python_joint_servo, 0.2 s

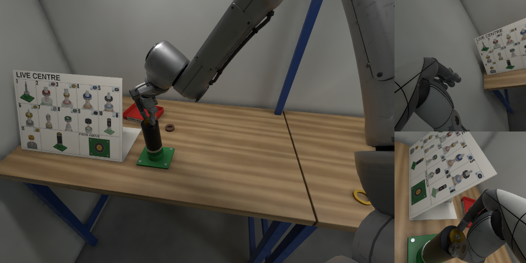R joints 130 43 -141 118 43 -20 112, 636 -46 187, 0 0 -100, 92 40 0, 13, tips 15 30 134, 16 70 135, 7 48 68, -11 46 60. L joints 18 108 29 104 106 -94 26, 460 523 501, 0 0 -100, -100 0 0, 104, tips 9 10 133, 25 -112 135, 7 -113 135, -11 -113 131. Torso joints 711. Base. Head -20 41. Camera 134 -27 557, 70 -26 -66, -34 -94 0
right.servo_j([2.269, 0.743, -2.458, 2.056, 0.750, -0.354, 1.950])
right.gripper.move(0.013)
right.move_thumb(0.015, 0.030, 0.134)
right.move_index(0.016, 0.070, 0.135)
right.move_middle(0.007, 0.048, 0.068)
right.move_ring(-0.011, 0.046, 0.060)
left.servo_j([0.311, 1.881, 0.497, 1.814, 1.844, -1.642, 0.457])
left.gripper.move(0.104)
left.move_thumb(0.009, 0.010, 0.133)
left.move_index(0.025, -0.112, 0.135)
left.move_middle(0.007, -0.113, 0.135)
left.move_ring(-0.011, -0.113, 0.131)
torso.move(0.711)
base.move(0.000, 0.000, 0.000)
head.move(-0.351, 0.724)

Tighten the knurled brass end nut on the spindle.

right.servo_j([2.263, 0.735, -2.406, 2.084, 0.864, -0.483, 1.969])
right.gripper.move(0.000)
right.move_thumb(0.020, 0.068, 0.117)
right.move_index(0.023, 0.035, 0.118)
right.move_middle(0.007, 0.048, 0.069)
left.servo_j([0.312, 1.881, 0.498, 1.812, 1.845, -1.643, 0.456])
base.move(0.000, 0.000, -0.001)
